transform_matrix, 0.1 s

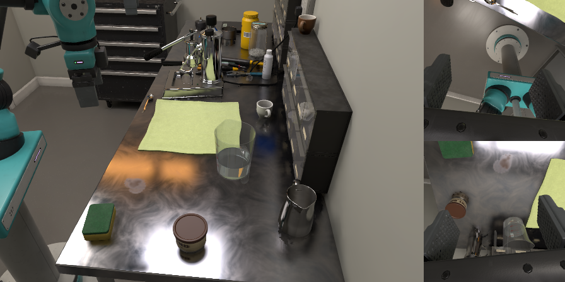R 511 -243 334, 0 0 -100, -5 100 0, 94. L 581 276 379, 0 0 -100, 0 -100 0, 94. Camera 689 -921 678, 11 79 -60, 99 -14 0
right matrix: -0.999 -0.050 -0.001 0.511 -0.050 0.999 0.000 -0.243 0.001 0.000 -1.000 0.334; gripper: 0.094
left matrix: 1.000 0.000 0.000 0.581 0.000 -1.000 -0.001 0.276 0.000 0.001 -1.000 0.379; gripper: 0.094

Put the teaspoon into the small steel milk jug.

right matrix: -0.980 -0.197 -0.001 0.518 -0.197 0.980 0.000 -0.196 0.001 0.000 -1.000 0.311; gripper: 0.077
left matrix: 1.000 0.000 0.000 0.581 0.000 -1.000 -0.001 0.275 0.000 0.001 -1.000 0.379
